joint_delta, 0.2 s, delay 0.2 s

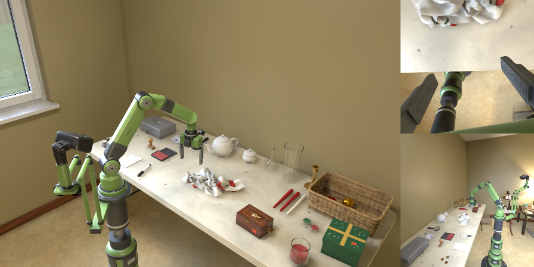R joints -27 30 96 -18 64 -48, 375 192 242, 0 -1 -100, 85 -53 0, 104. Camera 363 -1301 1153, 3 89 -45, 100 -4 0

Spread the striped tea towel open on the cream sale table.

R480516485504498599460
